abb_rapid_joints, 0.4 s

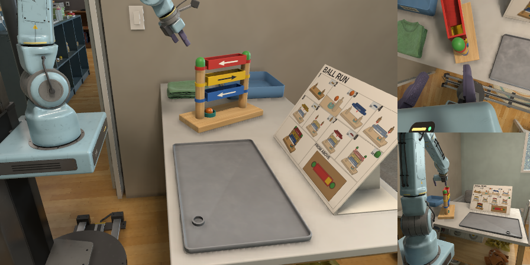R joints -32 2 -20 122 14 27 144, 495 127 327, 52 25 -82, 43 -90 0, 72. Torso joints 516. Base. Camera 403 -910 496, 12 89 -44, 99 -13 0
MoveAbsJ [-32.5,2.2,-19.7,121.6,13.5,26.7,144.4], vmax, fine, tool0;
g_MoveTo 72.0;
Set_torso [516.3];
Set_base [0.0,0.0,0.0];

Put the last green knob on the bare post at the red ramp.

MoveAbsJ [-33.2,-0.5,-19.6,122.7,8.9,28.2,148.3], vmax, fine, tool0;
Set_base [-0.1,0.1,0.0];
